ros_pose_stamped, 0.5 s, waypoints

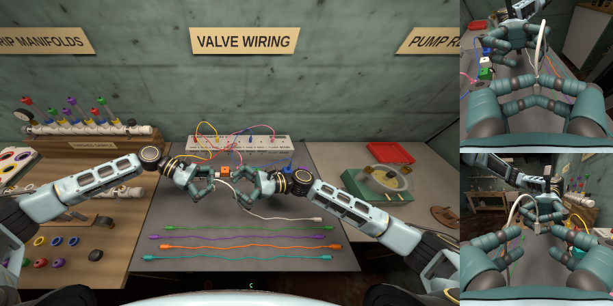R 369 -3 162, -5 100 0, 100 5 0, 39, tips 19 -27 112, 19 27 112, -19 27 111, -19 -27 111. L 366 46 146, -29 -89 -36, -95 31 0, 1, tips 18 9 107, 19 -8 107, -19 -4 109, -19 5 109. Base. Head 0 49. Camera 131 0 590, 66 0 -75, 0 -100 0
right_pose: {position: {x: 0.3689, y: -0.0028, z: 0.1624}, orientation: {x: -0.487, y: -0.513, z: -0.488, w: 0.512}}
right_gripper: {position: 0.0387}
right_thumb: {thumb_x: 0.0186, thumb_y: -0.0274, thumb_z: 0.1117}
right_index: {index_x: 0.0186, index_y: 0.0275, index_z: 0.1117}
right_middle: {middle_x: -0.0186, middle_y: 0.0268, middle_z: 0.1113}
right_ring: {ring_x: -0.0186, ring_y: -0.0271, ring_z: 0.1114}
left_pose: {position: {x: 0.3662, y: 0.0460, z: 0.1456}, orientation: {x: 0.482, y: -0.668, z: 0.334, w: 0.459}}
left_gripper: {position: 0.0006}
left_thumb: {thumb_x: 0.0185, thumb_y: 0.0087, thumb_z: 0.1071}
left_index: {index_x: 0.0186, index_y: -0.0081, index_z: 0.1068}
left_middle: {middle_x: -0.0186, middle_y: -0.0044, middle_z: 0.1091}
left_ring: {ring_x: -0.0186, ring_y: 0.0046, ring_z: 0.1089}
base: {forward: 0.0000, left: 0.0000, turn_left: 0.000}
head: {pan: -0.001, tilt: 0.850}

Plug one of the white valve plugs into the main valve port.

right_pose: {position: {x: 0.3680, y: 0.0224, z: 0.1449}, orientation: {x: -0.483, y: -0.508, z: -0.492, w: 0.516}}
right_gripper: {position: 0.0143}
right_thumb: {thumb_x: 0.0186, thumb_y: -0.0140, thumb_z: 0.1044}
right_index: {index_x: 0.0186, index_y: 0.0072, index_z: 0.1005}
right_middle: {middle_x: -0.0186, middle_y: 0.0075, middle_z: 0.1001}
right_ring: {ring_x: -0.0186, ring_y: -0.0078, ring_z: 0.1001}
left_pose: {position: {x: 0.3660, y: 0.0451, z: 0.1460}, orientation: {x: 0.482, y: -0.668, z: 0.334, w: 0.459}}
left_gripper: {position: 0.0000}
left_thumb: {thumb_x: 0.0184, thumb_y: -0.0024, thumb_z: 0.0980}
left_index: {index_x: 0.0186, index_y: 0.0079, index_z: 0.0917}
left_middle: {middle_x: -0.0186, middle_y: 0.0147, middle_z: 0.0891}
left_ring: {ring_x: -0.0186, ring_y: -0.0145, ring_z: 0.0899}
base: {forward: -0.0001, left: 0.0000, turn_left: 0.000}
